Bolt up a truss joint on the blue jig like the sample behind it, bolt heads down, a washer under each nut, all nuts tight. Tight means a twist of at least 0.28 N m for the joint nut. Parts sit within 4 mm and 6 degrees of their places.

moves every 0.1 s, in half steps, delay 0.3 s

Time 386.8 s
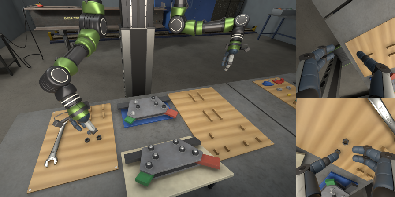C539 R441621340501600500416501555029t500477629i512522631m488523631e438539432 L624592448500600501469501405055t500537646i512465646m488464646e549545496

hold
hold
R499506502500514500500
R499514502500528500500
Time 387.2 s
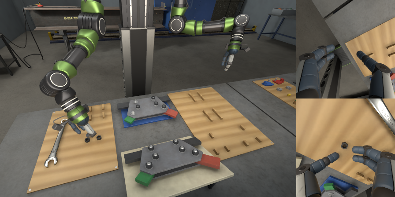C539 R440623339500600500417500555029t500477629i512522631m488523631e438539430 L624592448500600501469501405055t500537646i512465646m488464646e549545496

R499520502500538500500
R499524502500542500500
R500530500500538500500
R500536497499532502500
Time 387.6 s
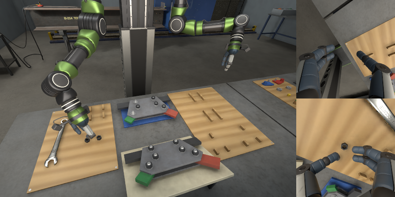C539 R439624339500600500422500562029t500477629i512522631m488523631e438539430 L624592448500600501469501405055t500537646i512465646m488464646e549545496

R500538497
R500536500
R500524503498504499500
hold
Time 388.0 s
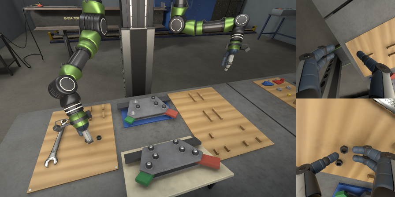C539 R440630339500600500436500577029t500477629i512522631m488523631e439539431 L624592448500600501469501405055t500537646i512465646m488464646e549545496

hold
hold
Rt500500501
hold
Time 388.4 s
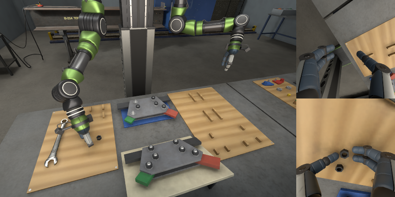C539 R440633339500600500438500578028t500477629i512522631m488523631e439538429 L624592448500600501469501405055t500537646i512465646m488464646e549545496

Rt500503501i500496500m500496500
Rt500505500i500495500m500495500
Rt500505500i500495500m500495500
Rt500505500i500495500m500495500
Rt500505500i500495500m500495500
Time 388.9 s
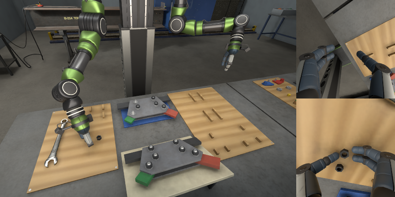C539 R440633339500600499438501578023t500479630i512520631m488520631e439538429 L624592448500600501469501405055t500537646i512465646m488464646e549545496

Rt500505500i500495500m500495500
Rt500502500i500495500m500495500
Rt500501499i500499499m500499499
Rt500503498i500498498m500498498
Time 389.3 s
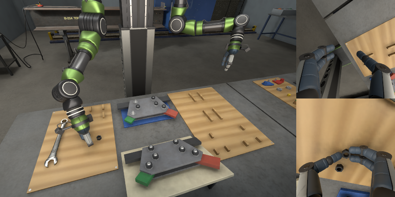C539 R440633339500600500438501578014t500484629i512515631m488515631e439538429 L624592448500600501469501405055t500537646i512465646m488464646e549545496

hold
Rt500504499
hold
hold
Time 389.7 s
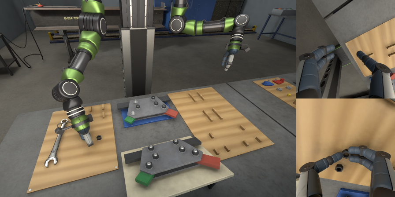C539 R440633339500600500438500578012t500485629i512514630m488514630e439538429 L624592448500600501469501405055t500537646i512465646m488464646e549545496

R499492502
R499484502
R499478502
R499472502
R499448502
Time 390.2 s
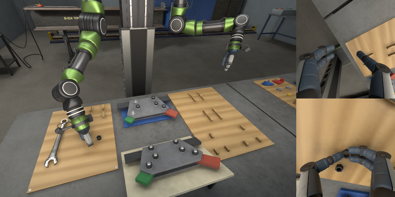C539 R440633339500600500438500578011t500486629i512514630m488514630e439539429 L624592448500600501469501405055t500537646i512465646m488464646e549545496

R504424505
R521414522
R541422546502498501500
R563446573502494501500
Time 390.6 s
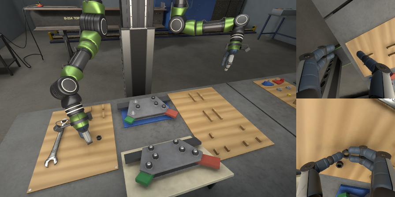C539 R440629339500600500438500578011t500486629i512514630m488514630e439539432 L624592448500600501469501405055t500537646i512465646m488464646e549545496

R581470593500492500500
R590490604500492500500
R592498608500492500500
R592502608501492498500
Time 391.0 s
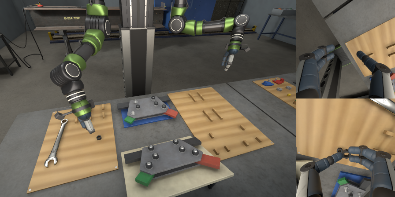C539 R445617344500600500437500578011t500486629i512514630m488514630e441543442 L624592448500600501469501405055t500537646i512465646m488464646e549545496

R591502607501492498500
R593504607501492498500
R595502608500492500500
R595502610500492500500
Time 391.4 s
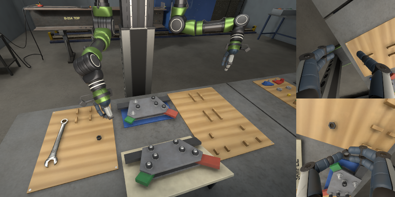C539 R459616360499600499434500575011t500486629i512514630m488514630e444545459 L624592448500600501469501405055t500537646i512465646m488464646e549545496

R593502614501492498500
R592502613500492497500
R586502606500492497500
R563502577
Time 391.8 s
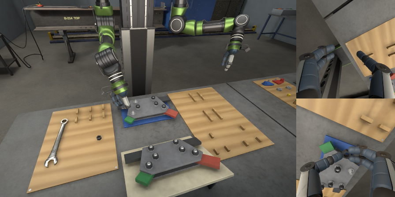C539 R474616377499600500430500572011t500486629i512514630m488514630e441545472 L624592448500600501469501405055t500537646i512465646m488464646e549545496

hold
R513500519
hold
hold
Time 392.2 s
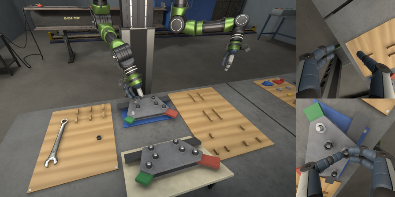C539 R489617394499600499427500569011t500486629i512514630m488514630e434544481 L624592448500600501469501405055t500537646i512465646m488464646e550545496

hold
R495504496
R493510490
R491514486
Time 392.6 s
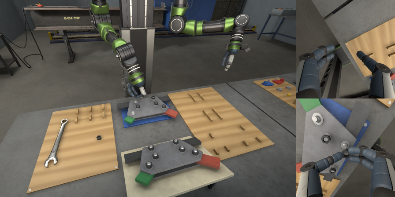C539 R490617396500600499427500569011t500486629i512514630m488514630e434544481 L624592448500600501469501405055t500537646i512465646m488464646e550545496

R491514486
R491510491
R494506495
hold
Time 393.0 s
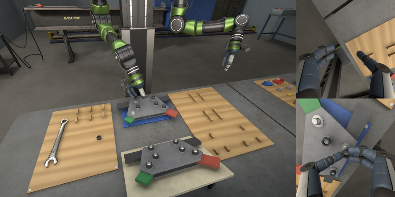C539 R489619394500600500427500569011t500486629i512514630m488514630e435544480 L624592448500600501469501405055t500537646i512465646m488464646e550545496

hold
hold
R500500503
R502504501
R502504504
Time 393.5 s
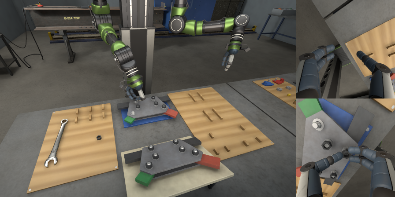C539 R488620393500600500427500569011t500486629i512514630m488514630e435544479 L624592448500600501469501405055t500537646i512465646m488464646e550545496

R500504503
R500504503
hold
R500504503
R500504503
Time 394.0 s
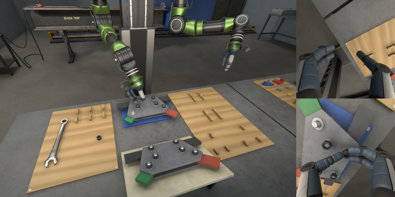C539 R489620393500600499427500569011t500486629i512514630m488514630e435544479 L624592448500600501469501405055t500537646i512465646m488464646e550545496

R499508502
R497508500
hold
hold
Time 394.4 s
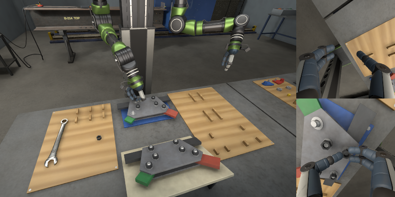C539 R489621393500600500427500569011t500486629i512514630m488514630e435544479 L624592448500600501469501405055t500537646i512465646m488464646e550545496

hold
Rt500502499i500498499
Rt500501500i500499500m500499500
Rt500499500i500501500m500501500
Rt500498500i500502500m500502500
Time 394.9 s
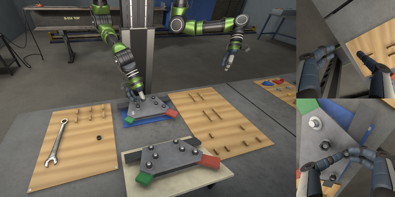C539 R489622393500600500427500569011t500486629i512514630m488514630e436544479 L624592448500600501469501405055t500537646i512465646m488464646e550545496

Rt500497500i500504500m500504500
Rt500496500i500505500m500505500
Rt500493500i500506500m500507500
Rm500505500
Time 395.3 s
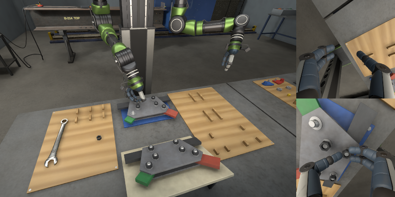C539 R489622393500600499427500569015t500484630i512516631m488516631e436544479 L624592448500600501469501405055t500537646i512465646m488464646e550545496

Rm500502500
hold
R498494499
R490466490
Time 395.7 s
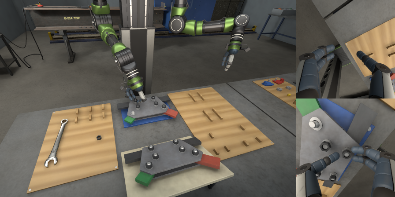C539 R489622393500600499427500569028t500477630i512522631m488523631e436544479 L624592448500600501469501405055t500537646i512465646m488464646e550545496

R479440475
R455442446
R433464415
R419484393
R414494384
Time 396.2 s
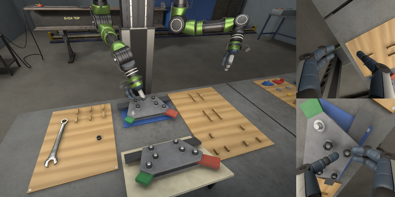C539 R487617391500600499427501569029t500477630i512522631m488523631e437544479 L624592448500600501469501405055t500537646i512465646m488464646e550545496

R412494383
R409494383
R410494386
R411498387
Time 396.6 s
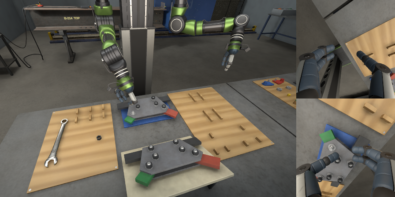C539 R475614374501600500427501569029t500476630i512522631m488523631e443545468 L624592448500600501469501405055t500537646i512465646m488464646e550545496

R415506389
R418518394
R435542416
R453560442500500500500
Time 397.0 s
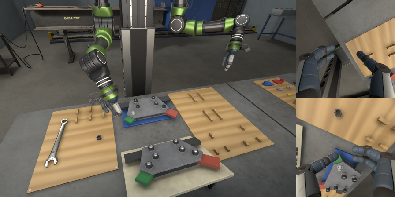C539 R463614358501600500427501569029t500476630i512522631m488523631e444545456 L624592448500600501469501405055t500537646i512465646m488464646e549545496

R473552469
hold
hold
R499502502
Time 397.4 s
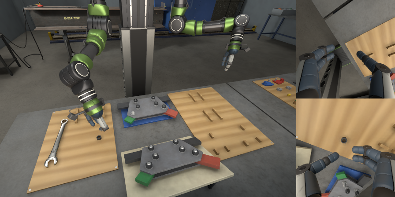C539 R452621343501600500427500569029t500476630i512522631m488523631e442541437 L624592448500600501469501405055t500537646i512465646m488464646e549545496

hold
hold
hold
hold
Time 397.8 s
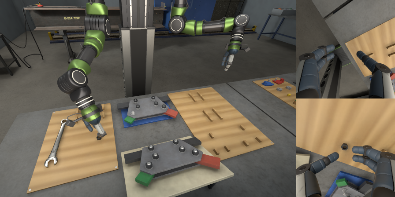C539 R451623342501600500427500569029t500476630i512522631m488523631e442541436 L624592448500600501469501405055t500537646i512465646m488464646e549545496

R500506500500486500500
R500514500500472500500
R501522498500460500500
R503526500500456500500
R503532500499462502500
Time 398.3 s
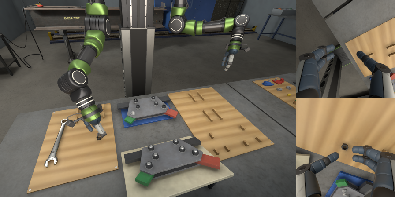C539 R451623341500600500426500568029t500476630i512522631m488523631e442541436 L624592448500600501469501405055t500537646i512465646m488464646e549545496

R502538501500468500500
R500538503500480500500
R499534502
R499524502
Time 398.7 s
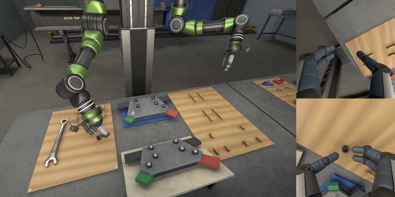C539 R451628341500600500412500548029t500476630i512522631m488523631e441538428 L624592448500600501469501405055t500537646i512465646m488464646e549545496

hold
hold
hold
Rt500499501
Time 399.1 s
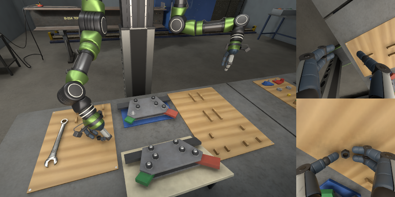C539 R451633341500600500409500542028t500477629i512522631m488523631e441537425 L624592448500600501469501405055t500537646i512465646m488464646e549545496

hold
Rt500503501i500496500m500495500
Rt500504501i500495500
Rt500504501i500495500m500495500
Rt500505501i500495500m500495500
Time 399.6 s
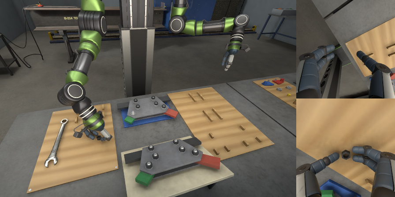C539 R452633341500600500409500542026t500478629i512522631m488522631e441536424 L624592448500600501469501405055t500537646i512465646m488464646e549545496

Rt500505500i500495500m500495500
Rt500505500i500495500m500495500
Rt500499500i500495500m500500499
Ri500495500m500500499
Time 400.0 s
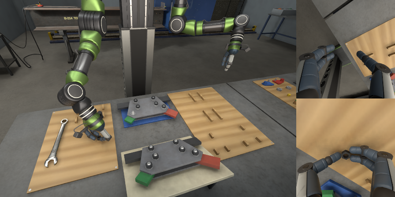C539 R452633340500600500409500542015t500483629i512515631m488516631e441536424 L624592448500600501469501405055t500537646i512465646m488464646e549545496

R498502506t500499500i500495500
R498496506i500495500
R498488506i500500499
R499482504t500503499i500499499m500497499
